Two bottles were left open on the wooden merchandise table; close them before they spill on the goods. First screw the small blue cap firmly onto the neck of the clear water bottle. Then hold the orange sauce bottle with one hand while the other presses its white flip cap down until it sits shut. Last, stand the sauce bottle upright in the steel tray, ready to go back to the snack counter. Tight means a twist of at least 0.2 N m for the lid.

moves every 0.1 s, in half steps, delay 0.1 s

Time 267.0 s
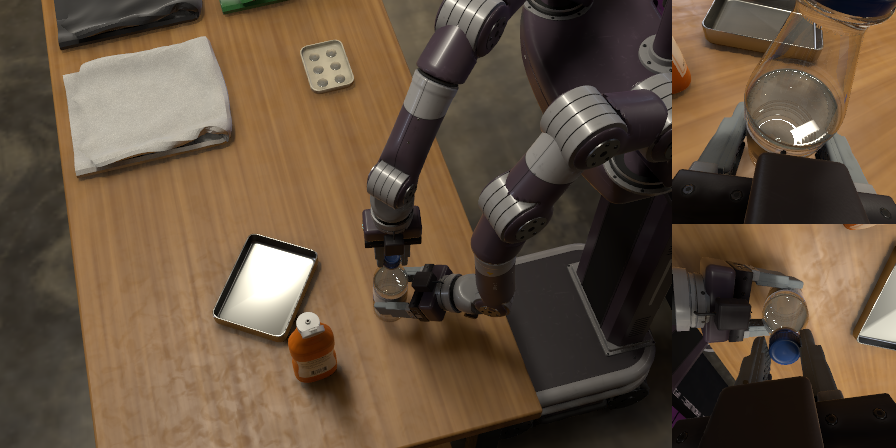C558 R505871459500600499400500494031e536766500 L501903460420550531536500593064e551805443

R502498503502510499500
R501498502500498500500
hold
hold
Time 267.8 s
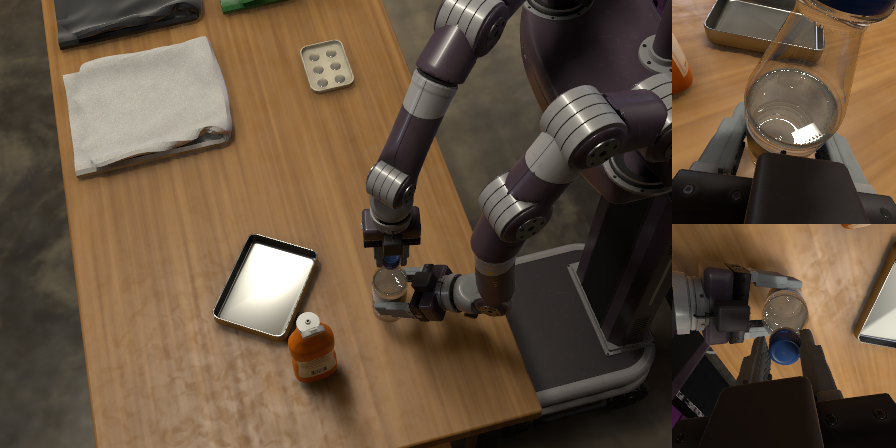C558 R504871459500600499400500496031e536766500 L501903460419550530535500594064e551805443

hold
hold
hold
R502494503 L501498502498500501530
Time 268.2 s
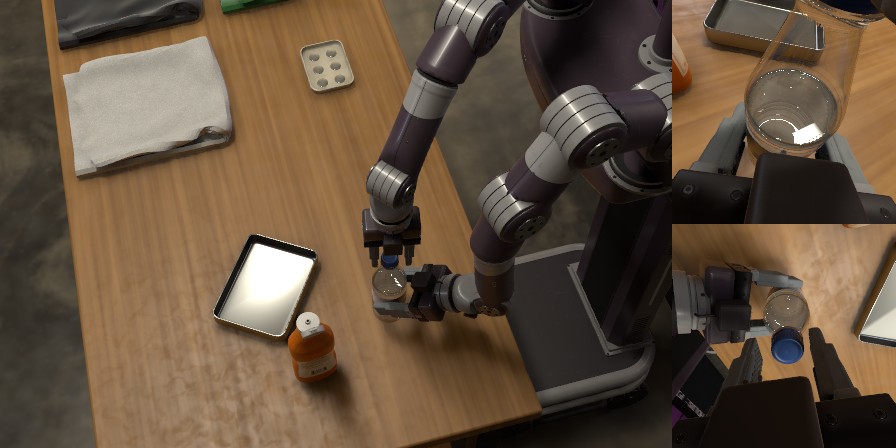C558 R505871459500600499400500496048e536766500 L501903460419551531535499594064e551805443

R504490502500500500505
R503484501
R501480502500500500506
R499476503
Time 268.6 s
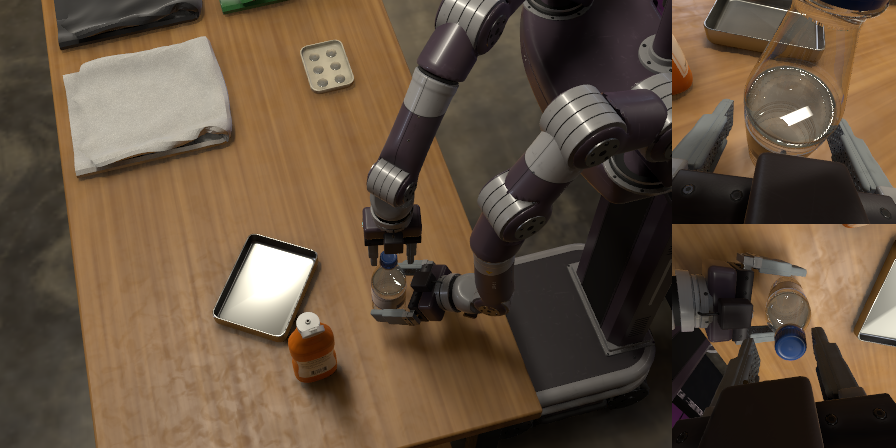C558 R505869459500600499400500496055e536764501 L501903460419551530535500594094e551805444

R499472503
R499470503 L507496500
R499472503497500499505 L511492498
R496476500496502500500 L518488494500498500500
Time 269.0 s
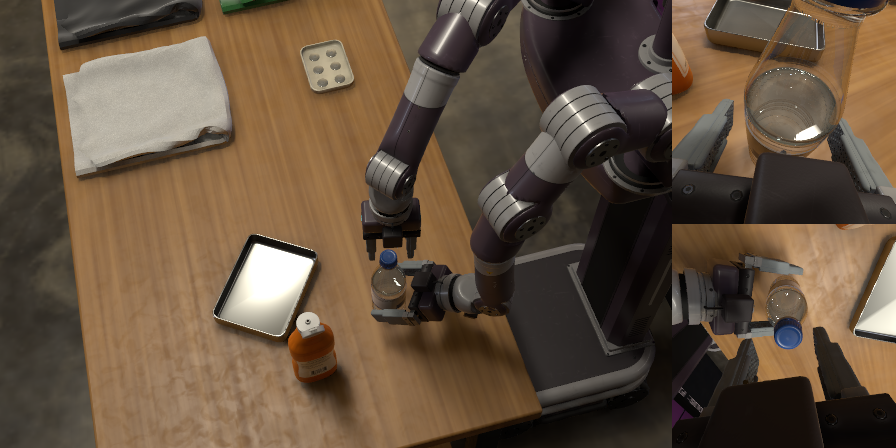C558 R504863459500600499400500496060e537760502 L502903460419551530535500594094e551804443

R493476500496506500500 L525484492
R488478500495508499500 L531480489500496500500
R487478498493508500505 L532480488
R486482499491508501500 L532480488501496502500
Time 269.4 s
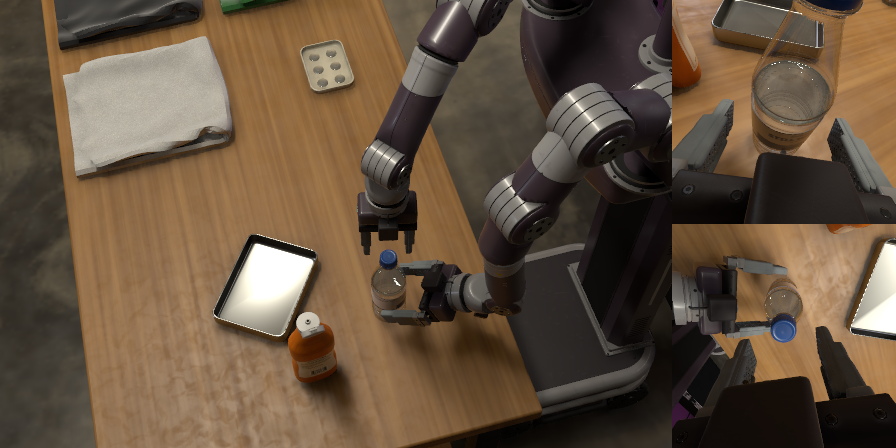C558 R502859458500600495400500500065e536757504 L507899458419551528533500594094e554801439

R486486499489510502500 L531478486499496503500
R486490499491510501500 L530480487
R488490500493508500505 L527482491500498500500
R493492500493506500500 L519486493
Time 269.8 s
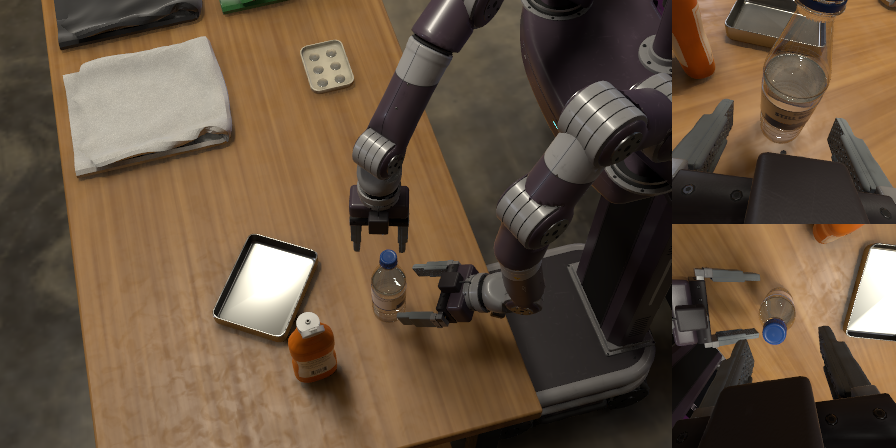C558 R499856457499599489400500507070e534756506 L514895454418550527531501595094e558797435

R496496500496504500500 L514492496500498500500
hold
hold
hold
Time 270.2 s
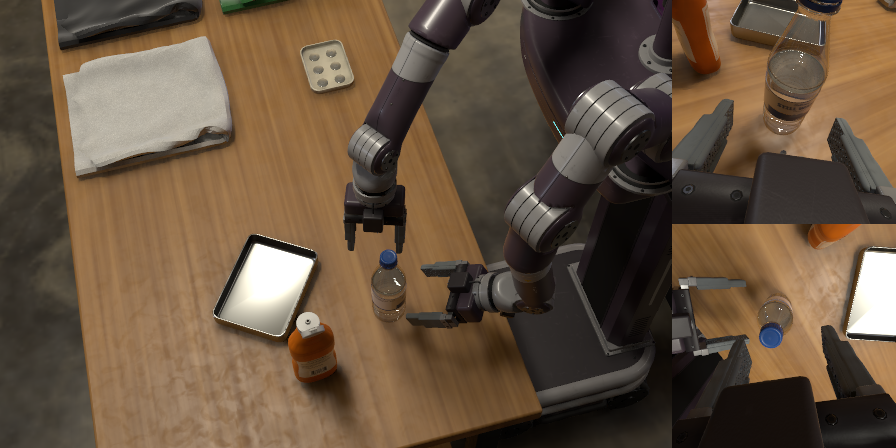C558 R498856457499599486400500510070e534755506 L516894453417550526530500595094e559797434

L501496502
R502496503
Re502504503 Le500500500
Re503508505 Le500500500
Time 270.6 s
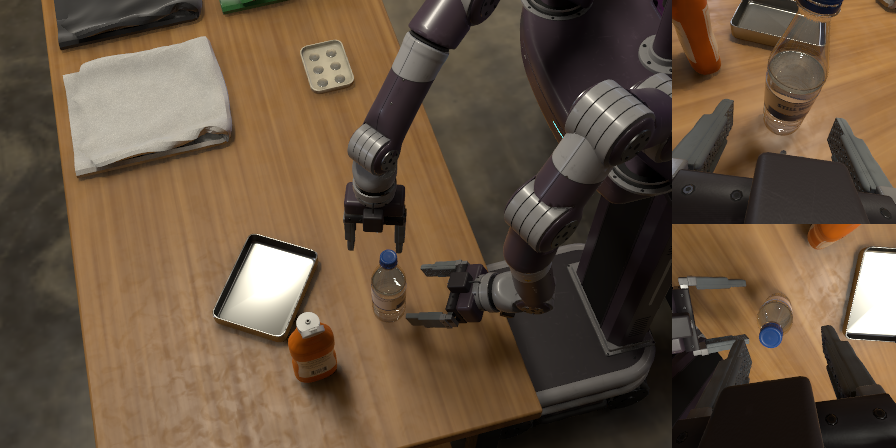C558 R498855457499599486400500510070e534755507 L516894453417550526530500595094e559796434

Re506512506 Le501500497
Re506514506 L501496502e502500499
Re506514506 Le503500501
R501496502e505512504 Le501500502
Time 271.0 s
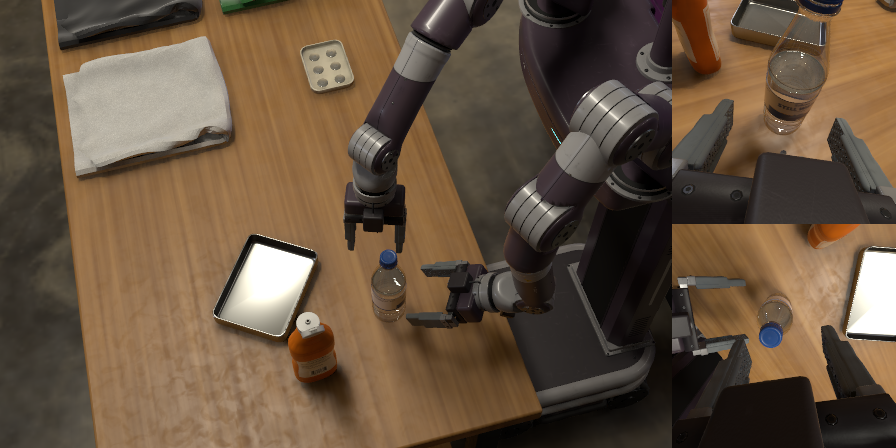C558 R498855457499599486400500510070e536758508 L516894453417550526530500595094e559796434

Re505510504 Le500502500
Re502510503 Le500502500
Re502508503 Le500502500
Re502508503 Le500502500
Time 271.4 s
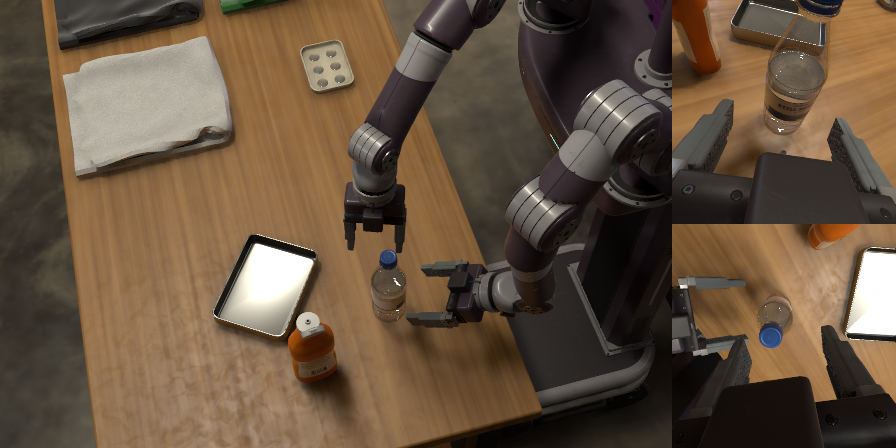C558 R498855457499599486400500510070e536760509 L516894453418550526530500595094e559796434

Re502506503 Le501502502
Re501506502 Le501502502
Re501506502 Le500502500
Re501506502 Le500502500
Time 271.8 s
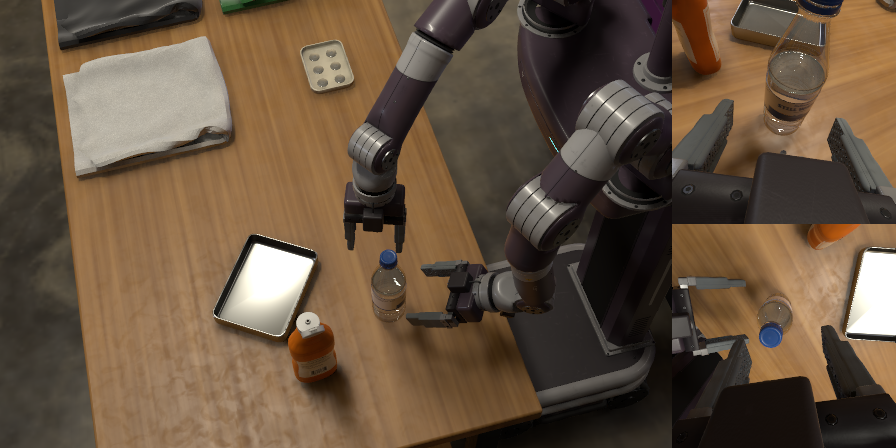C558 R498855457499599486400500510070e537761509 L516894453417550526530500595094e559796434

Re501504502 Le500502500
Re500504500 Le500502500
Re500504500 Le500502500
hold
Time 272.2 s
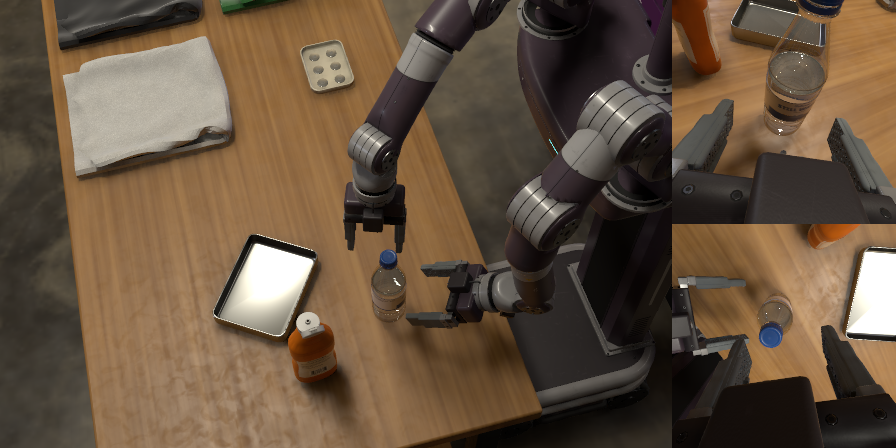C558 R498855457499599486400500510070e537761510 L516894453417550526530500595094e560796434

hold
Re500502500 Le500502500
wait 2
Re500502500 Le500502500
hold
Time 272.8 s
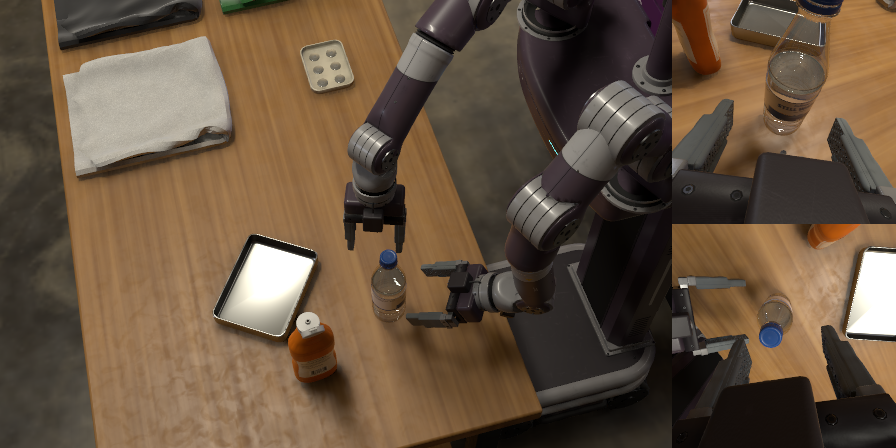C558 R498855457499599486400500510070e537762510 L516894453417550526530500595094e560796435

hold
Re500502500 Le500502500
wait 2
Re500502500 Le500502500
hold
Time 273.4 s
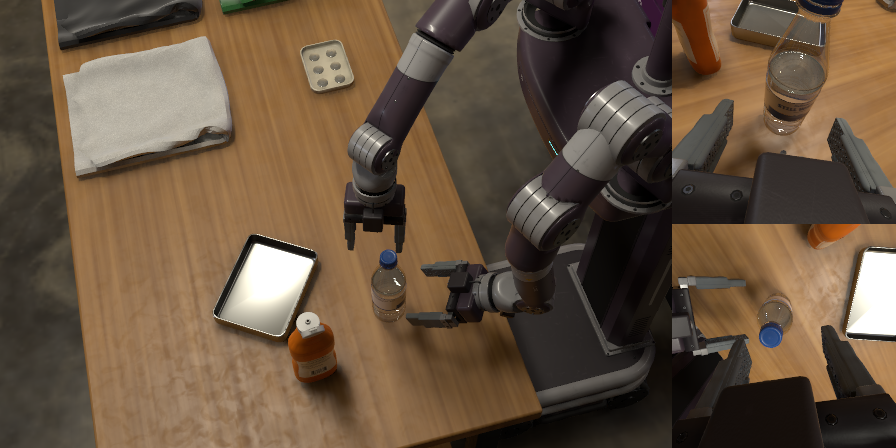C558 R498855457499599486400500510070e537762510 L516894453417550526530500595094e560796435

hold
Re500502500 Le500502500
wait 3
Re500502500 Le500502500
hold
hold
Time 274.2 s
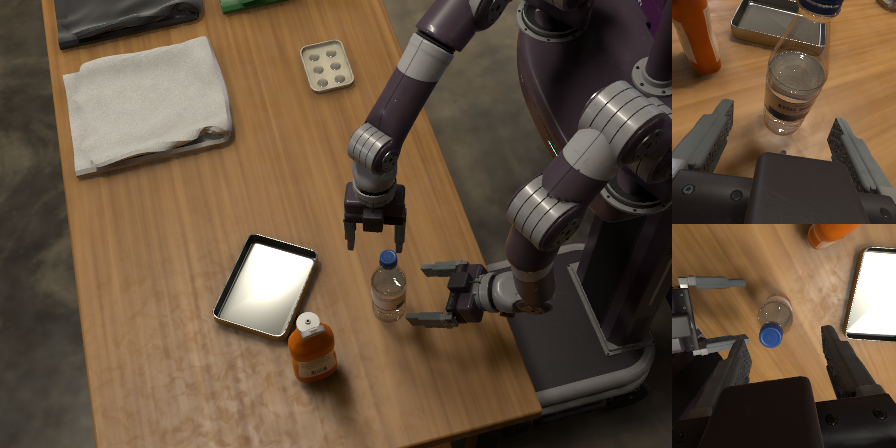C558 R498855457499599486400500510070e537762510 L516894453417550526530500595094e560796435

hold
Re500502500 Le500502500
hold
hold
hold
hold
Re500502500 Le500502500
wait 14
R501498502 L502498499
R498498501498502501500 L502496496500498500500
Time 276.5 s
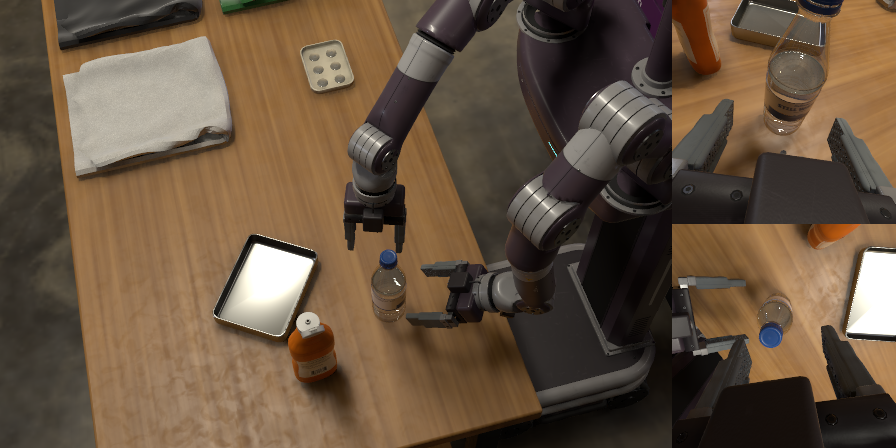C558 R498855457499599486400500510070e537762510 L516894453417550526530500595094e560796434

R496496500494504501500 L504494491500496500500
R492496498491506501500 L505492485500494500500
R489494497489508502500 L504490479500492500500
R486494496489508504500 L503490473500492500500
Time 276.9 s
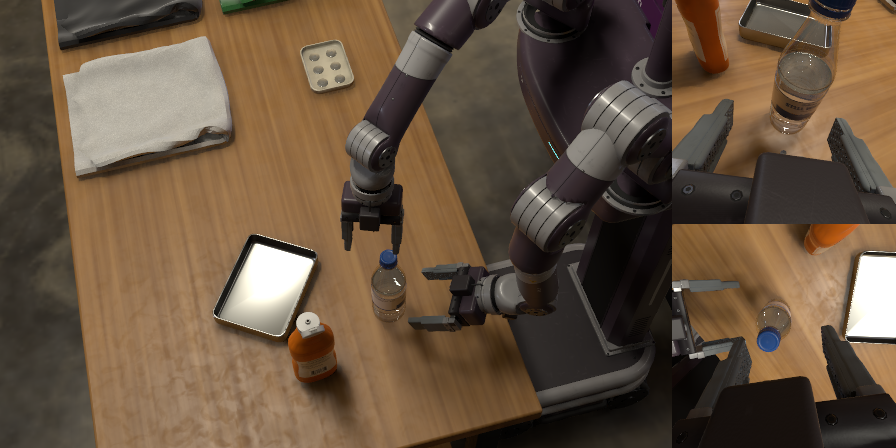C558 R496855456497598481401500514070e537762511 L517893450416550522526500597094e561795433

R485492495488508503500 L501488469500490500500
R484492493485510502500 L500488468500490500500
R482492492483512503500 L498486469498488501500
R479492491482512506500 L494486469498488501500
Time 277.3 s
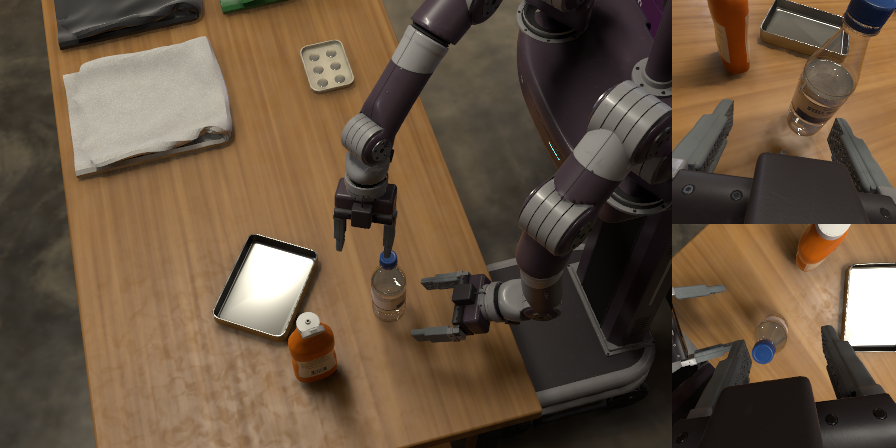C558 R492854454494596471402500521070e536761513 L516890442415550516519500598094e563793430

R477490488482512506500 L489486474500488500500
R477490488482512506500 L484486477500488500500
R476492486482512506500 L475486477500488500500
R476494486480512505500 L465486476500488500500
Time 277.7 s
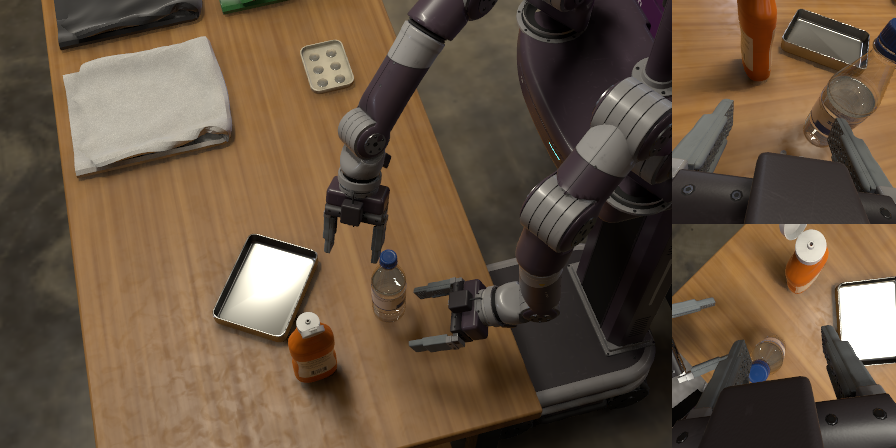C558 R487852451487591460405500530070e535761515 L513888437414550509510500600094e563790431

R476494486481512507500 L455484475500488500500
R474492487482512506500 L446486476500488500500
R475494485482510506500 L447490480498490501500
R476496482483510507500 L446494483497490499500
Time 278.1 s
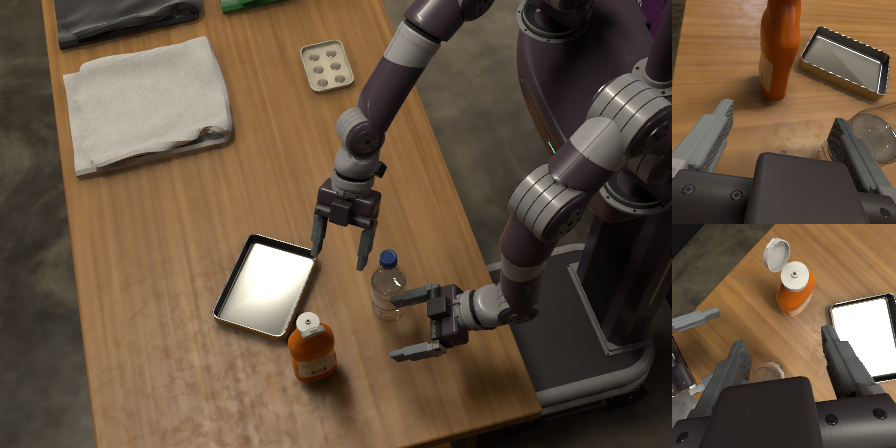C558 R481852447480584450408501538070e534763516 L502886431413550502502500600094e558788434

R479494480483508507500 L446498487500492500500
R481494479485508506500 L447502496500492500500
R481496476485508506500 L445508502500492500500
R482496473485508506500 L446512506500494500500
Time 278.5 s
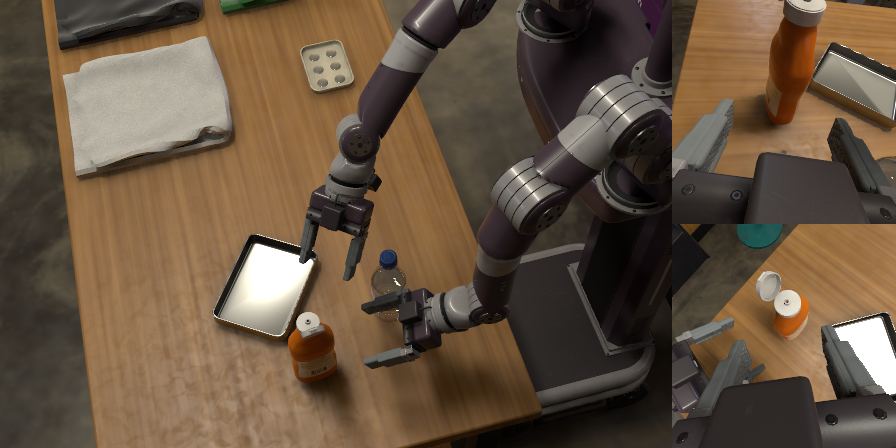C558 R476851442473577443410501544070e533767515 L489887429413550496495500600094e552790438

R484496472488508507500 L448514507499494498500
R487496473490506506500 L448514507499494498500
R488498475490504506500 L454514504500492500500
R489496477490504506500 L460514503498492501500
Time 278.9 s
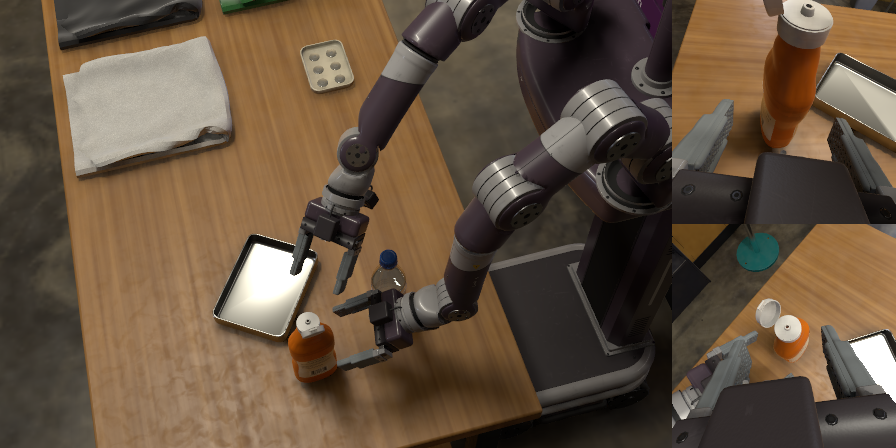C558 R472851436467571438412501548070e533773513 L478890430414550492491499600094e547795443

R492498479491504505500 L463512501498492501500
R493498481493504504500 L465514500500492500500
R494498485495504503500 L468514498500490500500
R496496489495502503500 L473514497499490498496
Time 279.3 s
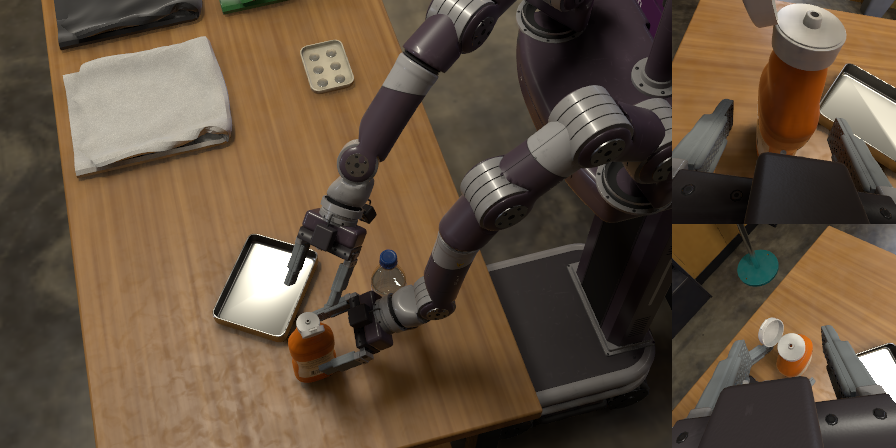C558 R470851431463567436414501551070e534777512 L470894429414550487484499599094e543800446

R498498492 L478514499499492498500
R500498496499500503500 L481510499498492501496
L485508497498494501500
R501496502 L487506498500494500496
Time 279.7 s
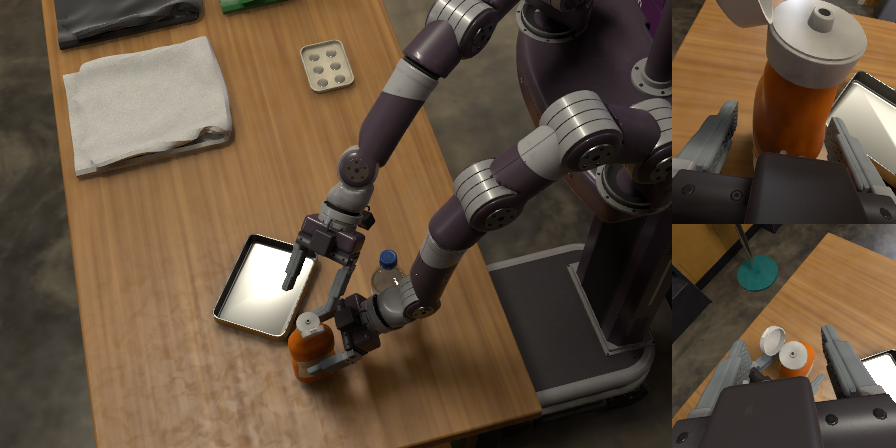C558 R470851429462566435414500551070e534778511 L465897428415550482479500598086e541804448

L493504500
L497502502500498500496
hold
hold
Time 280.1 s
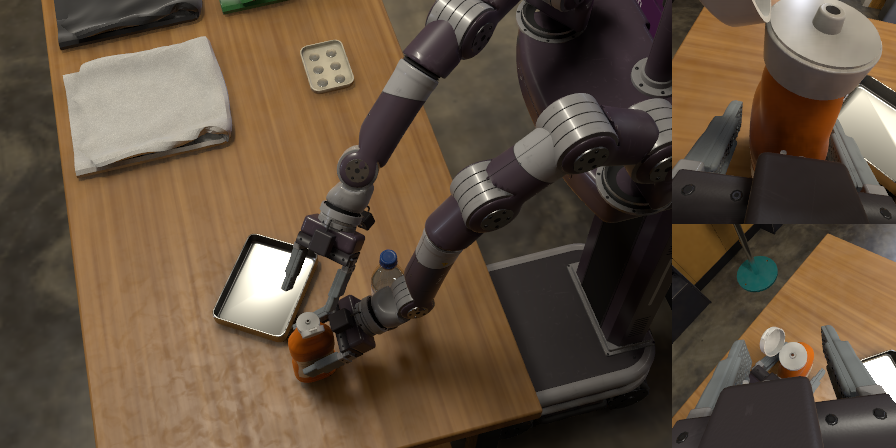C558 R470851429462566435414500551070e534778511 L463898428416550480477500597078e540806448

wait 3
L501498502500500500497
R503498505
hold
R502496503
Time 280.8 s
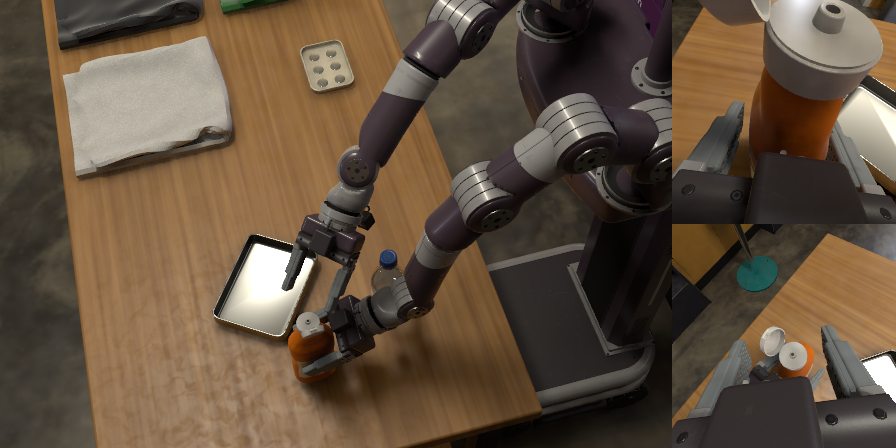C558 R470851430462566435414500551070e534778511 L463898428416550480477500597075e540806448

hold
hold
hold
L503496501500500500497
hold
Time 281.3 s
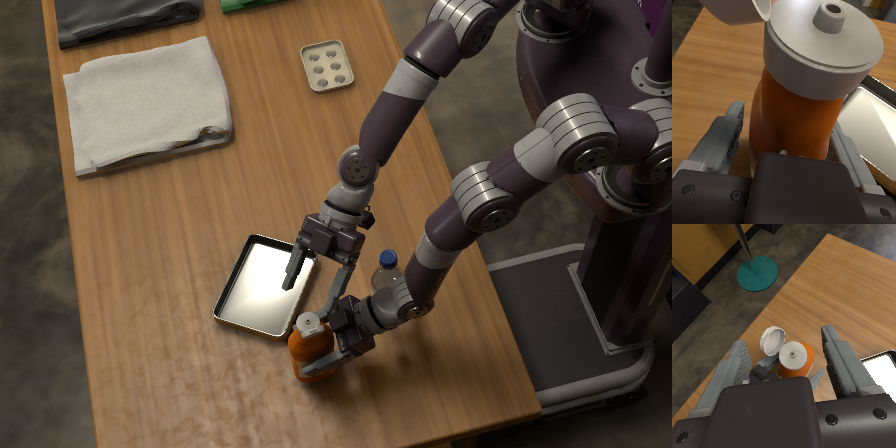C558 R470851430462566435414500551070e534778511 L464898428416550480477500597073e540806448

L501498502498500501497
L499498503498500501497
L502496503500500500497
L502496503500500500497
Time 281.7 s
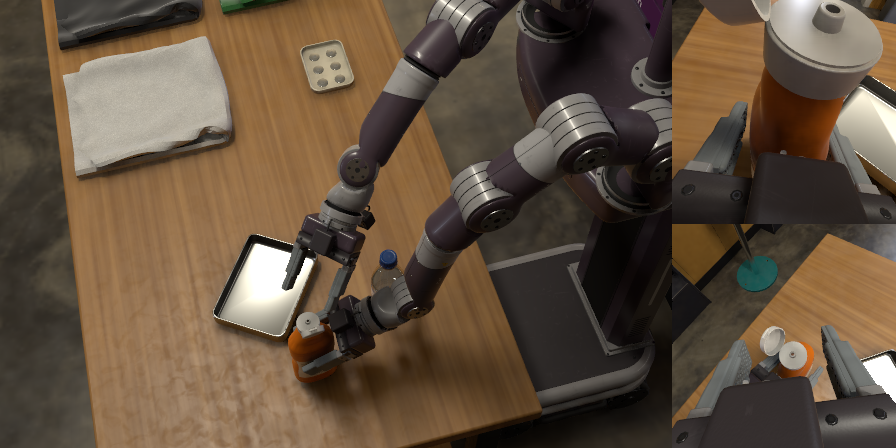C558 R470851430462566435414500551070e534778511 L463897428416550480477500597067e540806448

L501498502500500500497
L501498502500500500497
L503498501500500500497
L501498502500500500497
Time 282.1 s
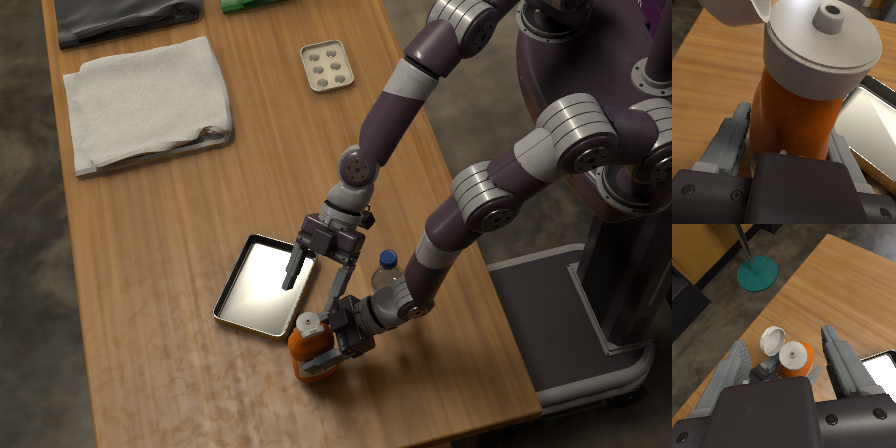C558 R470851430462566435414500551070e534778511 L464898428416550480477500597061e540806448

L501498502500500500497
L502496503500500500497
L502496503500500500497
L501498502500500500497
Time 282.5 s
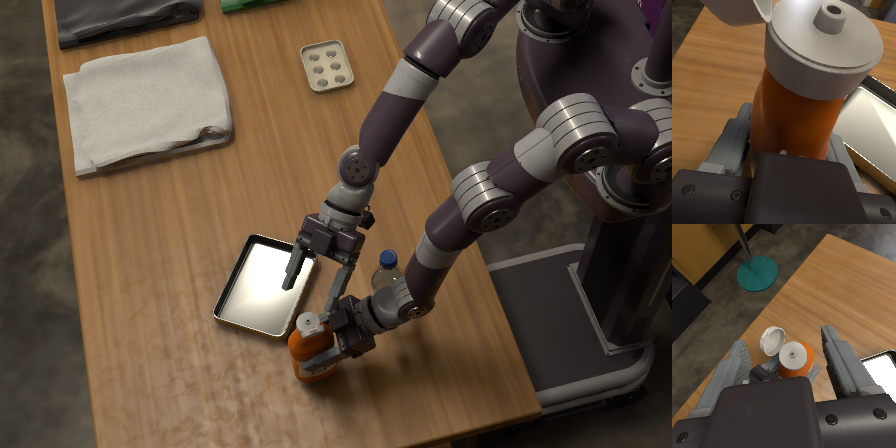C558 R470851430462566435414500551070e534778511 L464897428416550480477500597056e540806448

L501498502498500501497
hold
L501498502499500498497
L501498502499500498497
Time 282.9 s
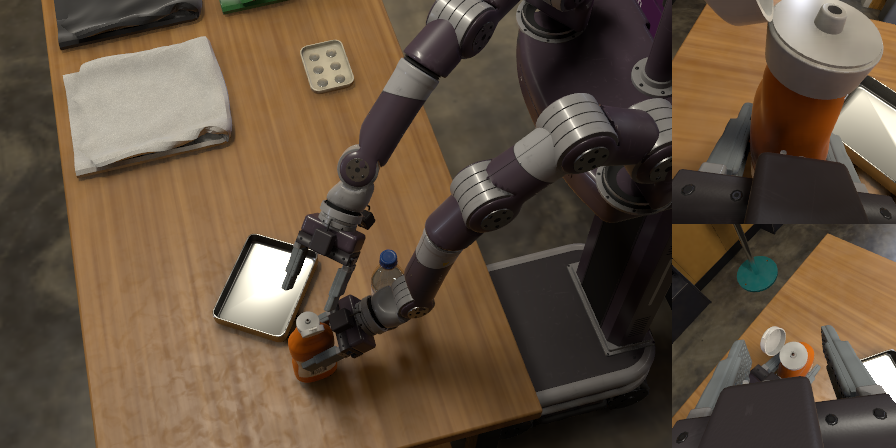C558 R470851430462566435414500551070e534778511 L464897428416550480477500597055e540806448

L501498502500500500497
L501498502500500500497
L501498502498500501497
hold
hold
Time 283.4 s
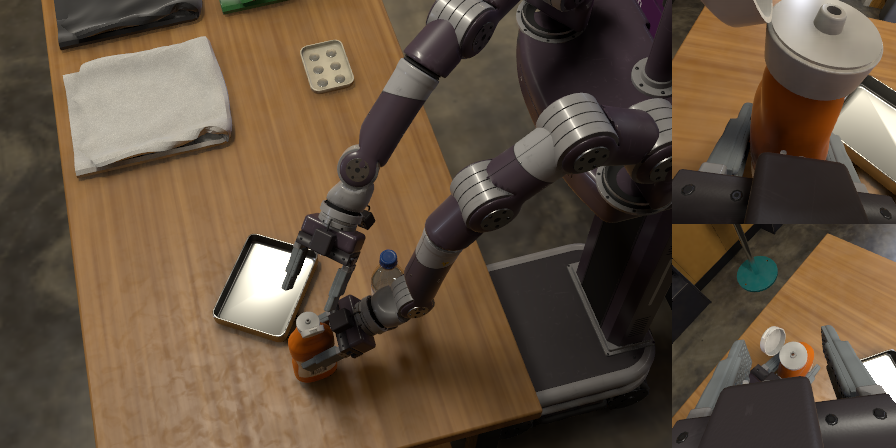C558 R470851430462566435414500551070e534778511 L464897428416550480477500597055e540806448

R501500497
R499504494498502501500 L501498502500500500497
R497508488
R497514483
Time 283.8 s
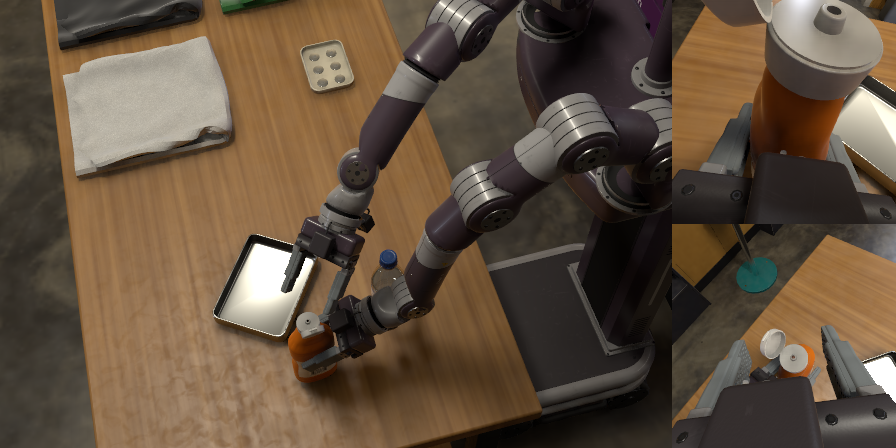C558 R469852428461565435414500551070e533780510 L464897428416550480477500597055e540806448

R493516481
R492518479
R490520478
R488520479
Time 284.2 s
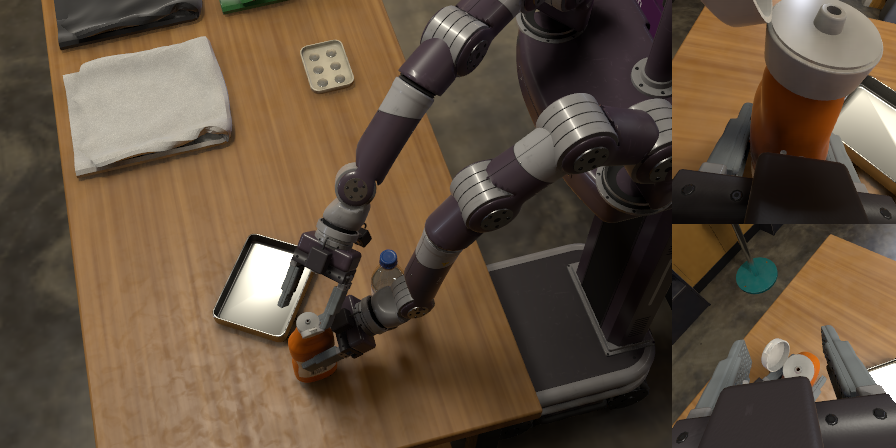C558 R467857423461566435414500551070e531785505 L464897428416550480477500597055e540806448

R487518482
R489516485
R492512491
R494506497
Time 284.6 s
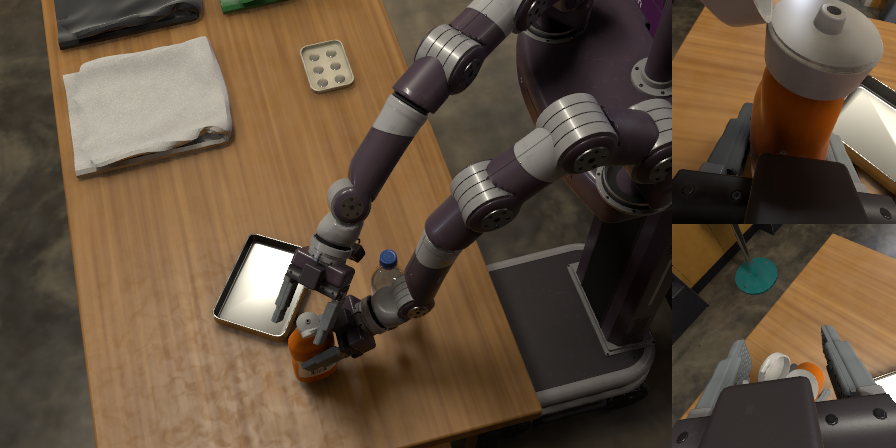C558 R464861419461566435414500551070e529791503 L464897428416550480477500597055e540806448

hold
R501500502 L501498502500500500497
hold
R502498503
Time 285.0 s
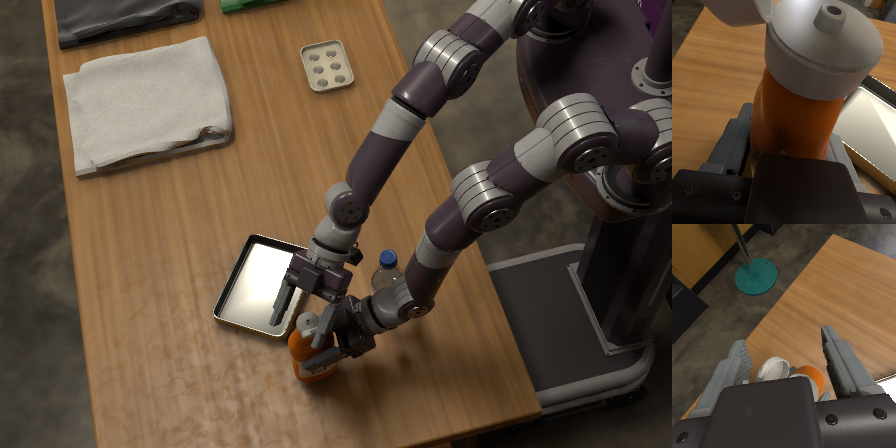C558 R464861418461565435414500551070e528792502 L464897428416550480477500597055e540806448

hold
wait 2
R500496507
R500494512499500498500
R499492514
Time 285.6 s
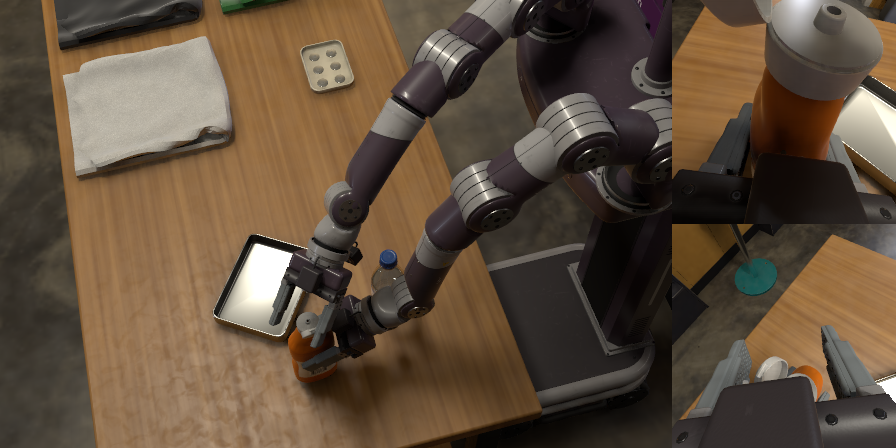C558 R464861419461565435414501552070e528792503 L464897428416550480477500597055e540806448

R499492514
R499494514
R498494513
R499496514
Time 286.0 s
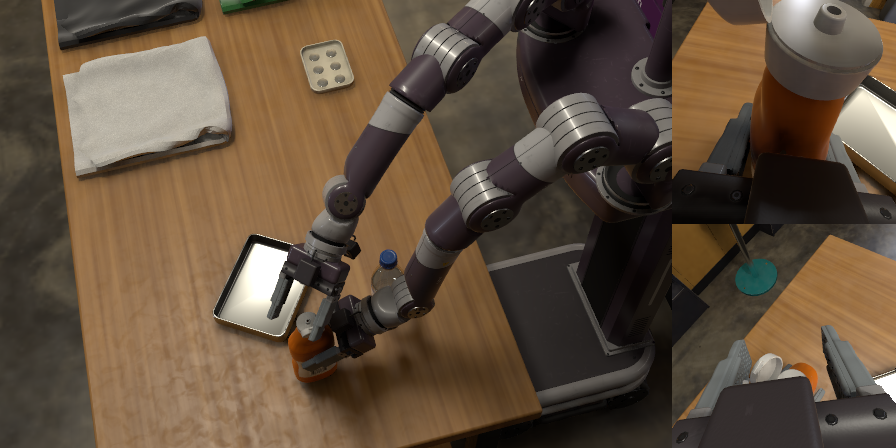C558 R463860421461565435414501552070e528790504 L464897428416550480477500597055e540806448

R499496514
R499496514
R496496514
R496496514
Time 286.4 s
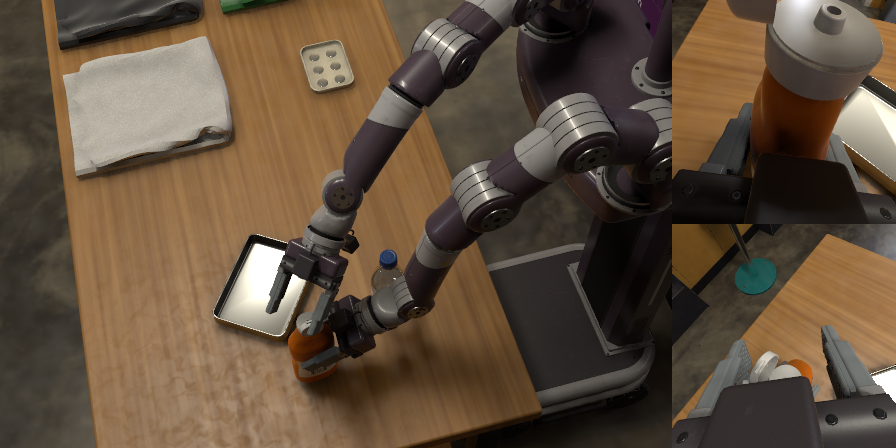C558 R462859424462565435414501551070e528789506 L464897428416550480477500597055e540806448

R497496515
R499496514
R499498514
R498498513
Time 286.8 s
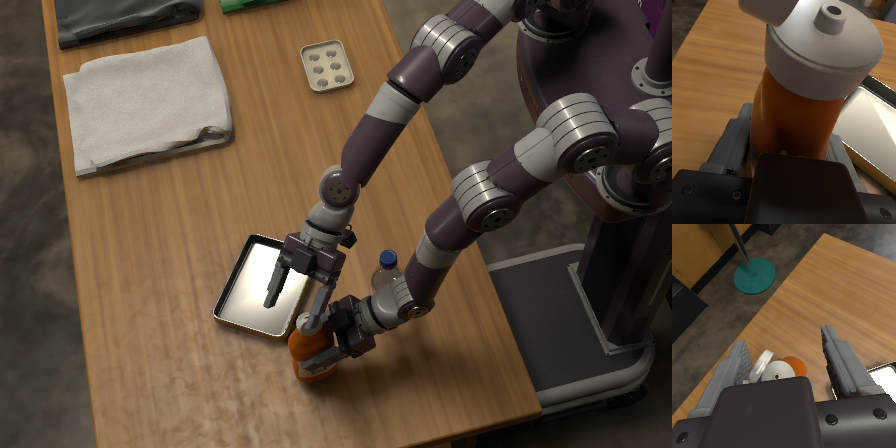C558 R461859426462565435414501551070e527789508 L464897428416550480477500597055e540806448

R498500513
R498500513
R496500514
R497502515
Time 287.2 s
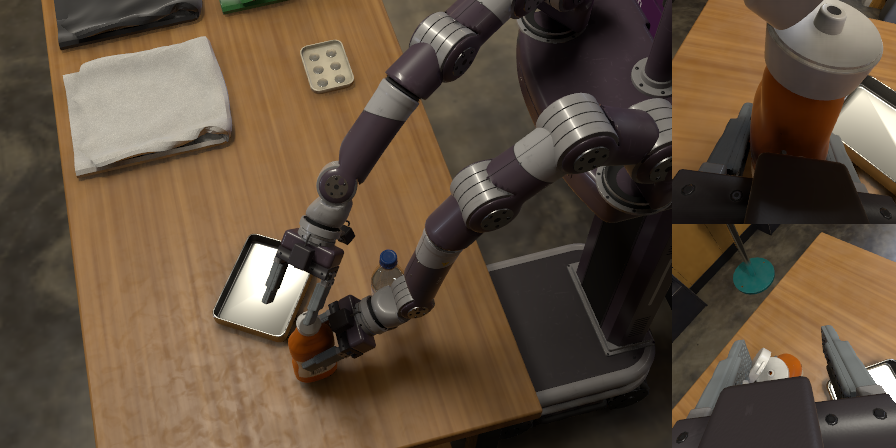C558 R460859428462565435414501552070e527789509 L464897428416550480477500597055e540806448

R499502514
R498502513
R500502512
R500504512
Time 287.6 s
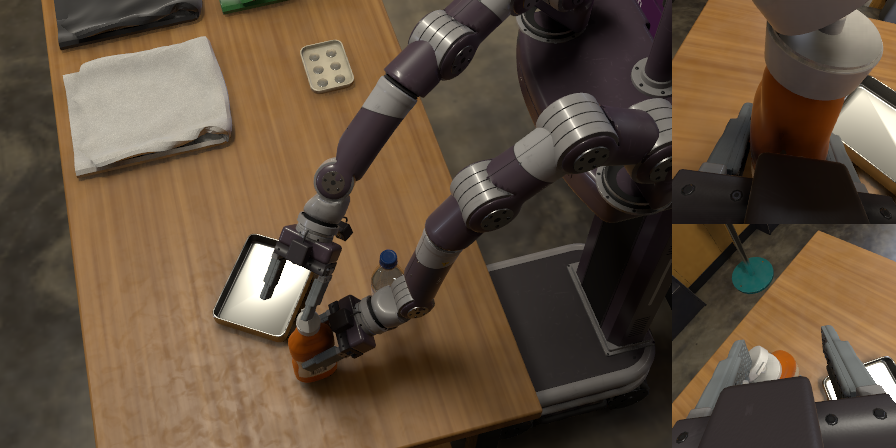C558 R460860431462565435414501551070e527790510 L464897428416550480477500597055e540806448

R500504512
R500506512
R499506510
R499508510
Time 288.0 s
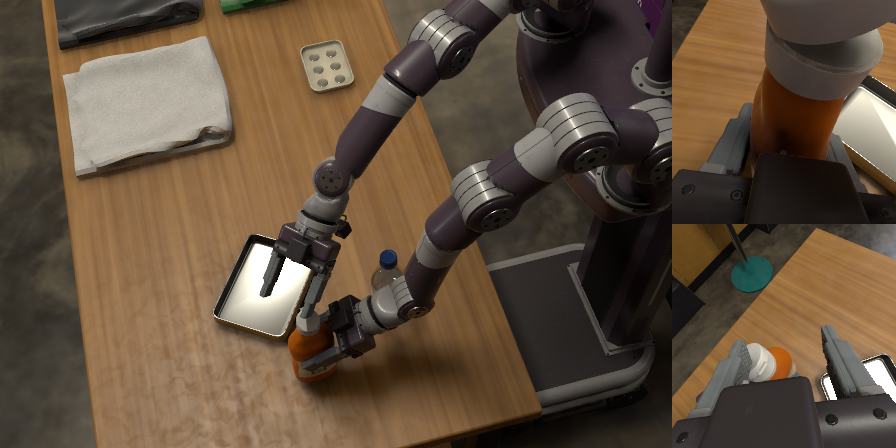C558 R459862432462565435414501551070e527791511 L464897428416550480477500597055e540806448

R500508507
R500506507
R501506506
R501504506
